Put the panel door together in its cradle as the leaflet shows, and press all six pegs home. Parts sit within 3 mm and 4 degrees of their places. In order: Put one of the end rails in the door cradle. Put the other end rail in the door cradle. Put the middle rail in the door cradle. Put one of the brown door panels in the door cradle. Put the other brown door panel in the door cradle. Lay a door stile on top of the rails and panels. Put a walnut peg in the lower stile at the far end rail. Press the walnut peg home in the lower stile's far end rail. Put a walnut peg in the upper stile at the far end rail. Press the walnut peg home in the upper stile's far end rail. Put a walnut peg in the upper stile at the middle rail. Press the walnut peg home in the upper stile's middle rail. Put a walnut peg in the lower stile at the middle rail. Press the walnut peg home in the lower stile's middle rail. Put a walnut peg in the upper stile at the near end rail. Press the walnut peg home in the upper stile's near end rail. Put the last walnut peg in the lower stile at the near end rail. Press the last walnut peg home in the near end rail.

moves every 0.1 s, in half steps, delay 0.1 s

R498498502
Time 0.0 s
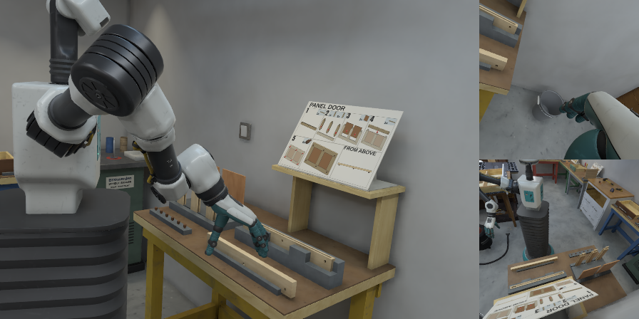C511 R507592460500600500596500526096t515488623i521606624m504606625r487607622l472604602e461498389

hold
Ri501500500r500489501l500498501
Ri502500500m501500500r500458494l502476507
Rm502500500r502437467l506446496
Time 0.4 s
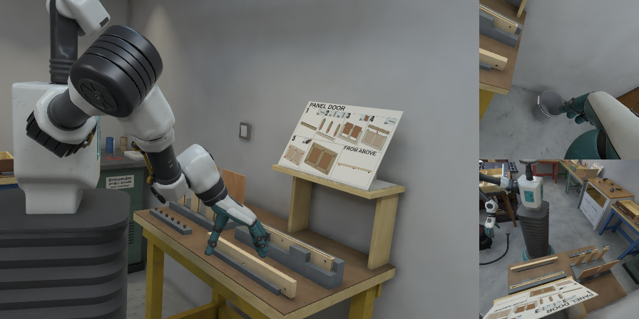C511 R507592460500600500597500526096t515488623i522605624m504606625r487600622l472602603e461498389

Rr503449447l507439468
Ri501500500r502476456l505461455
Rl501489465
Rr500500496l500501483
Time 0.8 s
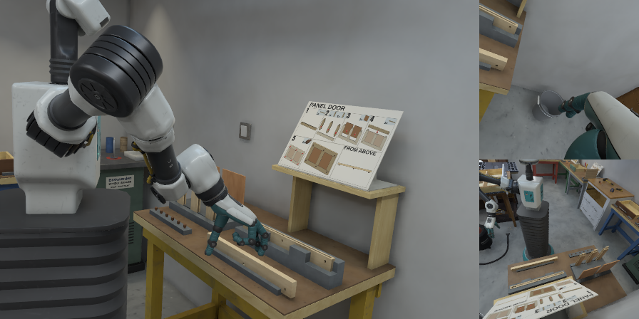C511 R507592460500600500597500526096t515488623i523605624m506606625r490539572l479538570e461498389

Rr500500498
R501492504r500501496l501500497
R501478504e497484496
R499464504r500500498e497468496
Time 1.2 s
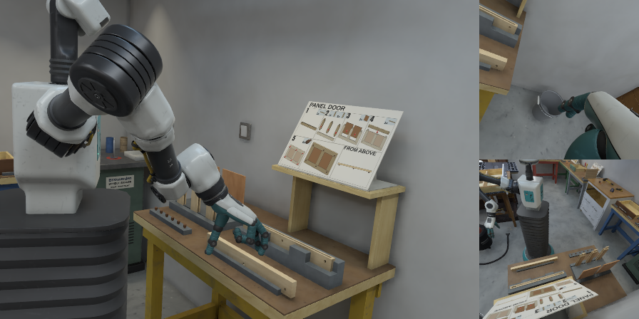C511 R507591460500600500597500526096t515488623i524605624m506606625r490540568l479539560e461498389

R499458504r500500499e499462496
R498470502e499476496
hold
hold
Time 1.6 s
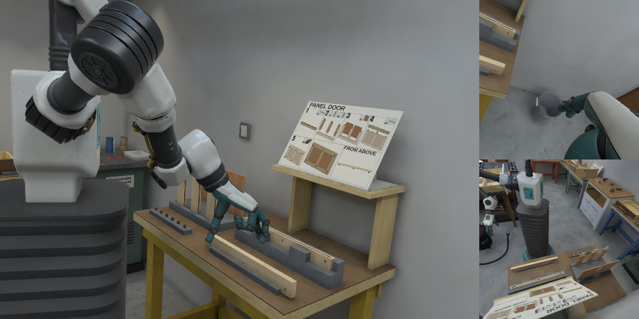C511 R507584460500600500596500526096t515488623i524605624m506606625r490540566l479539560e461490390

hold
hold
hold
hold
hold
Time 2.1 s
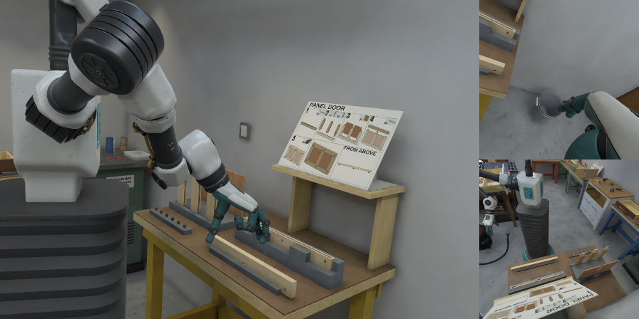C511 R507584460500600500597500526096t515488623i524605624m506606625r490540566l479539560e461491390

R502496500
R505496495496500499500
R509494490493500497500
R512492488491498497500
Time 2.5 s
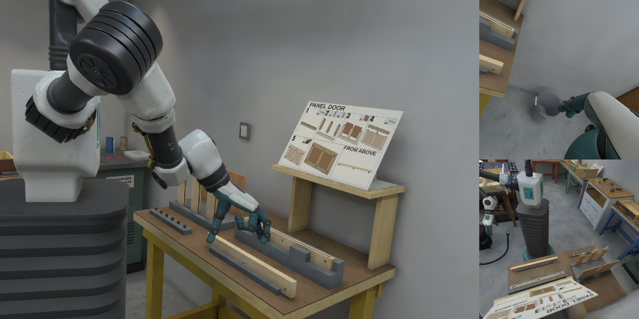C511 R508584459500600498596500526096t515488623i524605624m506606625r490540566l479539560e461491389

R517492483491498497500
R520490476489498496500
R521490470487498496500
R523488466485498496500
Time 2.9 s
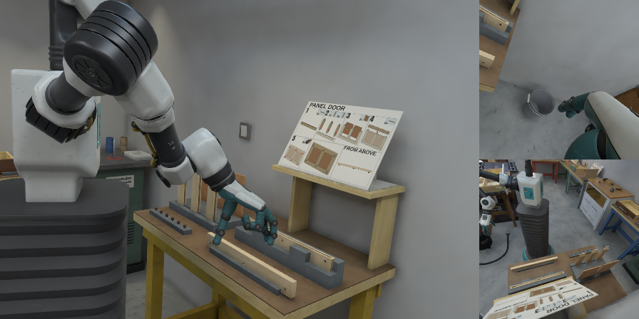C511 R512583454503600492596499528096t515488623i524605624m506606625r490540566l479539560e460491388

R524486462483498497500
R525484457482496499500
R525484455480496499500
R524484451478496502500
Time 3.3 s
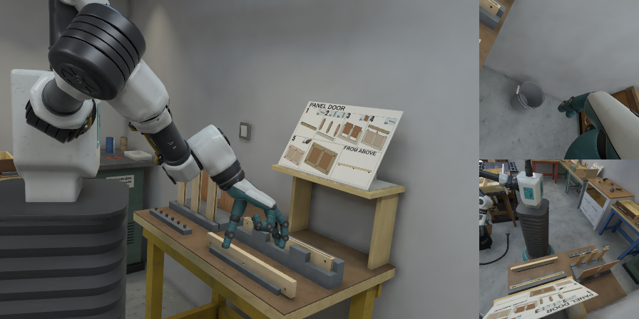C511 R517580445505598480595502530096t515488623i524605624m506606625r490540566l479539560e456493385

R524484447478494502500
R521482444478494504500
R517482443477492508500
R513482443477492510500
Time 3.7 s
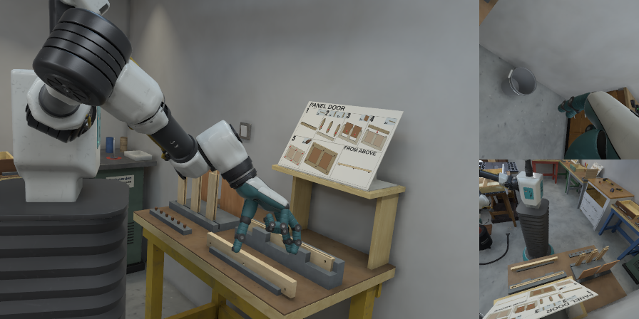C511 R522577432504594465594508533096t515488623i524605624m506606625r490540566l479539560e453495382

R509484446480490511500
R505486444482488513500
R501486447483486517500
R500486449485482519500
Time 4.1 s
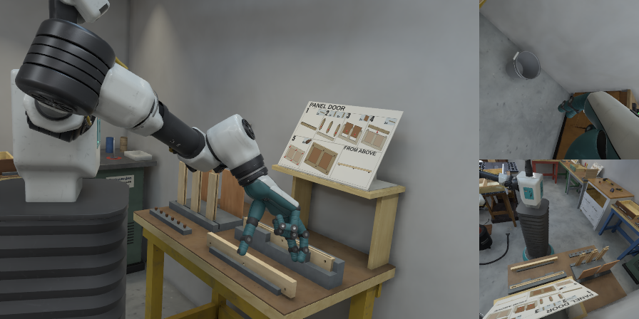C511 R523574419499588453590522538096t515488623i524605624m506606625r490540566l479539560e449499378

R497486454487480520500
R494490461489478522500
R492490463492474524500
R489492469496470523500
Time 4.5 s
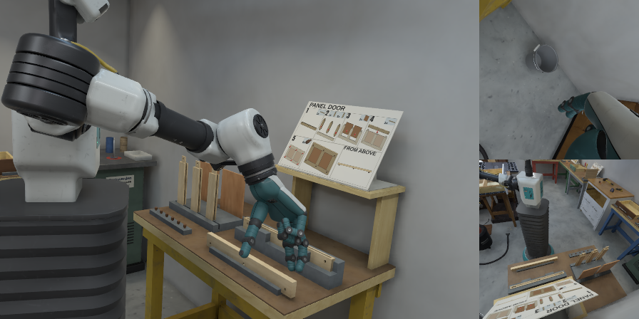C511 R522572409493583445579538549096t515488623i524605624m506606625r490540566l479539560e446503376

R488494476500468522500
R487496482504466522500
R488494488506462521500
R487496494509458519500
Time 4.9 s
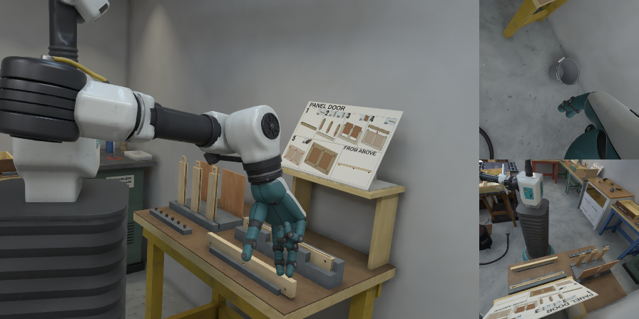C511 R520572404494583444558548566096t515488623i524605624m506606625r490540566l479539560e443509373

R488494500513458516500
R489496506516456514500
R491494510516454512500e498518498
R492494515520452509500e498518500
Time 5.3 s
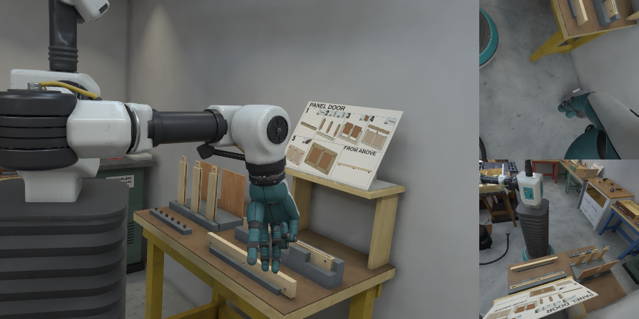C511 R518572404501588452529546584096t515488623i524605624m506606625r490540566l479539560e442517372

R495490519521452505500e502522500
R496492523523452502500e502532500
R496488525524452498500e506528501
R496486527526452496500e505526503
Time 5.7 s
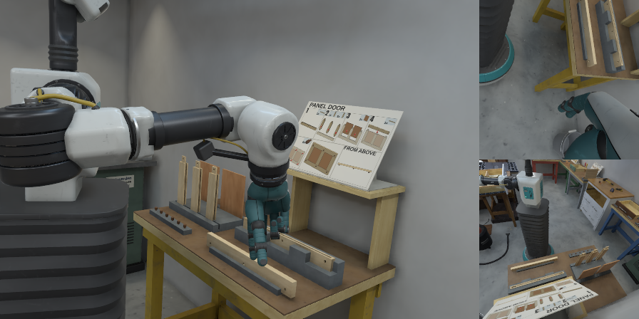C511 R517570409512594469496532595096t515488623i524605624m506606625r490540566l479539560e442522372

R497488529525454494500e507528503
R499480529525458492500e507522505
R499482531525460492500e507520505
R499484531525462490500e507520505
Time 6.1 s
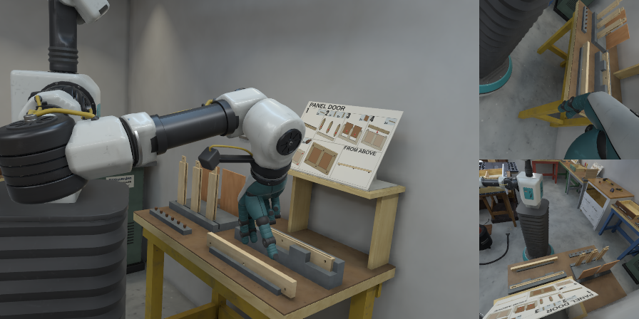C511 R517568415524597492466516593096t515488623i524605624m506606625r490540566l479539560e443527373

R499480529522464488500
R498484527520468489500
R498482525520472489500
R498482523518474489500
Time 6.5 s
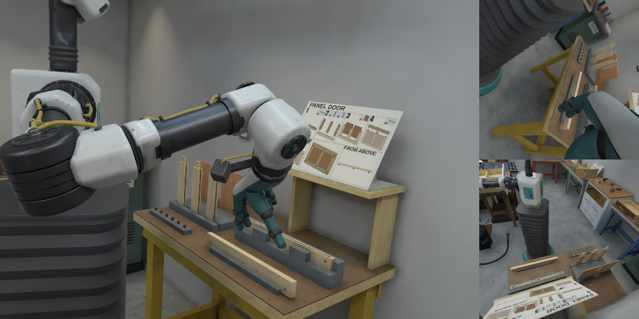C511 R518564422531594515445505583096t515488623i524605624m506606625r490540566l479539560e445531374

R499482520516478489500
R499484518515482490500
R499486516511486492500
R498488512509488494500
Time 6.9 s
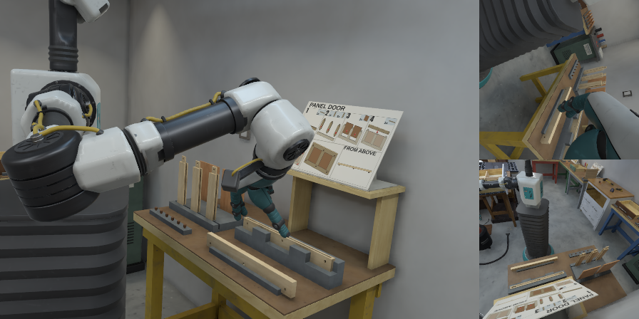C511 R517561426535589531433501574096t515488623i524605624m506606625r490540566l479539560e446532375

R500492510507492495500
R499496506504496497500
R498496502
R498496502
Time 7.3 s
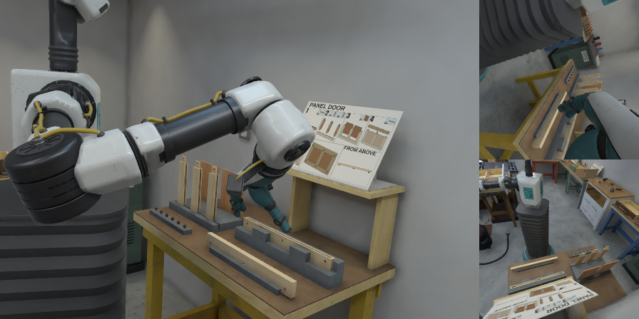C511 R517560427535586536429499571096t515488623i524605624m506606625r490540566l479539560e446533375

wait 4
R499496504
R499494504
hold
hold
hold
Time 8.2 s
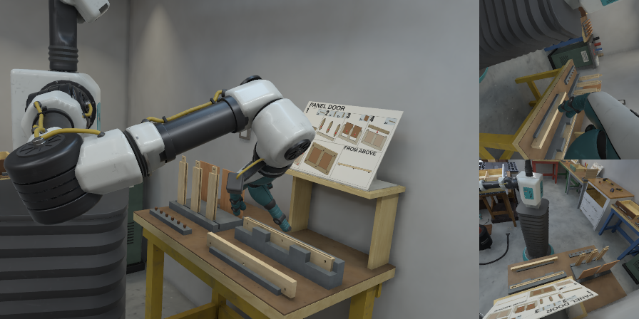C511 R517560428535586536429499571096t515488623i524605624m506606625r490540566l479539560e446533375

B500501502
B502502506
B504505513
R501498506 B506508520
B507511527
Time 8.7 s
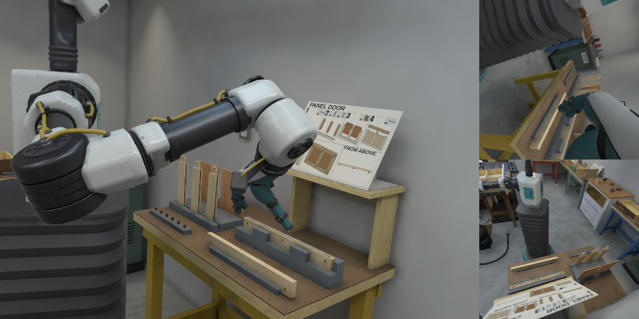C511 R519560431535586537428499569096t515488623i524605624m506606625r490540566l479539560e449533377

B509513534
B511515541
B512518546
B514521552
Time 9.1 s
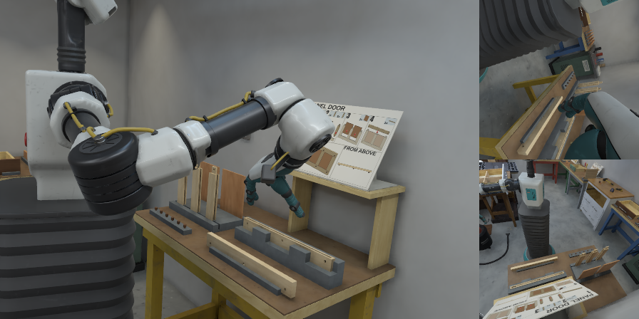C511 R527560450531586540421499562096t515488623i524605624m506606625r490540566l479539560e463533389

B515523558
B516524563
B517526567
B519528571
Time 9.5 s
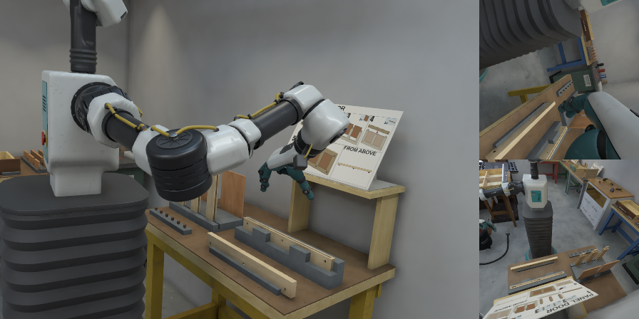C511 R535560485523586545412499547096t515488623i524605624m506606625r490540566l479539560e483533414

B519530575
B519530577
B520531579
B521533581
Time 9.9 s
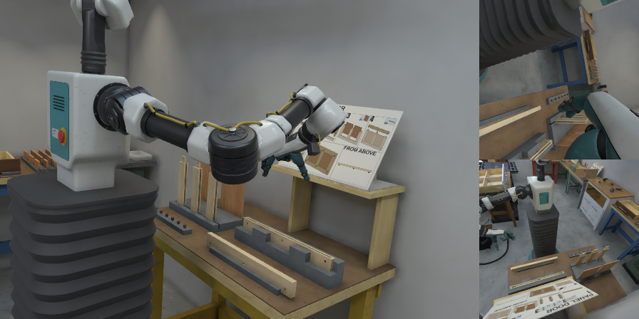C511 R538560531512587549403499526096t515488623i524605624m506606625r490540566l479539560e503533450

B521533583
B521533583
B521533582
B521533583
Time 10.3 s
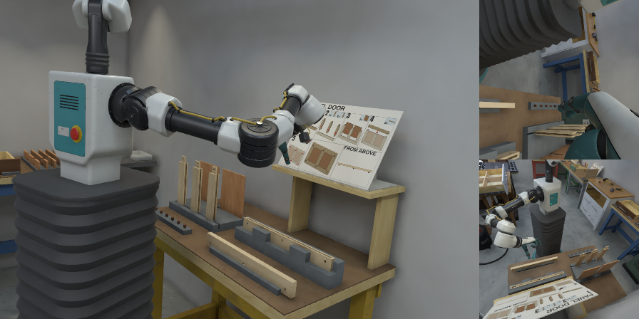C511 R528560581500587550400499501096t515488623i524605624m506606625r490540566l479539560e515533494

B520531580
B520531579
B519530576
B518529573
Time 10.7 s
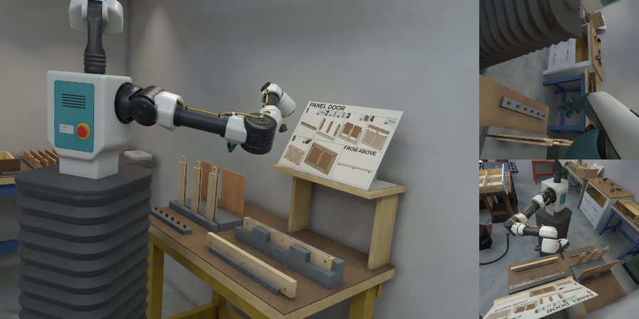C511 R506560627487587548403499476096t515488623i524605624m506606625r490540566l479539560e515533539

B518528570
B517526565
B516524561
B514522556
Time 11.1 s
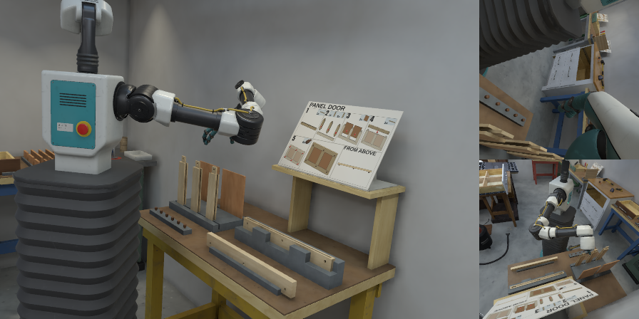C511 R479560661477587545410499456096t515488623i524605624m506606625r490540566l479539560e506533577

B513519550
B512517545
B510515539
B508512532
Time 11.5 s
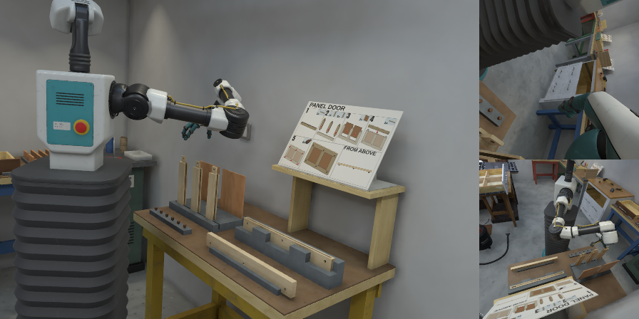C511 R454560682470587540419499442096t515488623i524605624m506606625r490540566l479539560e495533603

B507510525
B505507518
B503504511
hold
